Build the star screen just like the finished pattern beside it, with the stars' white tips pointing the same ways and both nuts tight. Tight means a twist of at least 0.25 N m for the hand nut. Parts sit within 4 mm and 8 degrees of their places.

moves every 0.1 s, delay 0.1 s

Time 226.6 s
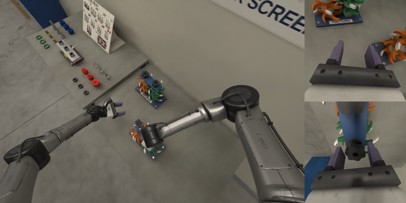C565 R501680271500600500557500582058e574603293 L454703327583546532537498407055e389633254 E500566

hold
hold
R500500500500501500476
hold
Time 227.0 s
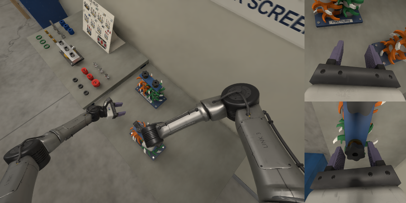C565 R501680271500600500552500586058e573602293 L454703327583546532537498407055e389633254 E500566

hold
hold
hold
hold
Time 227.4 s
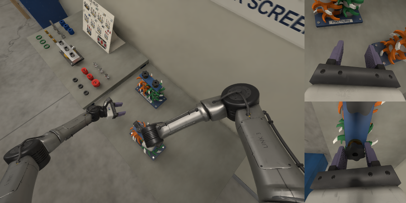C565 R501680271500600500552500585043e573602293 L454703327583546532537498407055e389633254 E500566

hold
hold
R500500500500508500500
R500500500500529500500
R500500500500546500500
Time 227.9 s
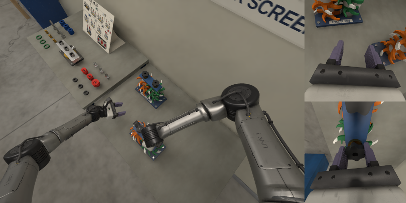C565 R501680271500600500556500583042e574603293 L454703327583546532537498407055e389633254 E500566

R500500500500551500500
R500500500500552500500
R500500500500553500500
R499500500500553500500
